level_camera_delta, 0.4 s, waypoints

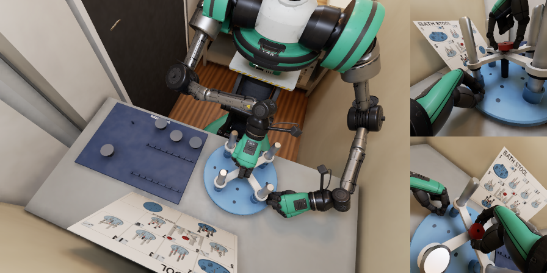R 157 669 225, 3 100 0, -40 1 -92, 37, tips 13 20 124, 23 72 125, 7 72 125, -10 43 56, -22 42 51. L 254 766 149, -44 83 35, 87 29 40, 0, tips 16 -44 123, 23 -51 125, 6 -49 123, -10 -43 56, -22 -42 51. Base. Camera 804, 2 89 45, 100 -2 0

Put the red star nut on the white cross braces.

R504501498502561501485t506514497i499495499m500496499r500500500l500500500 L501507500501500499500t502484493i498509496m499507497r500500500l500500500 B500500500
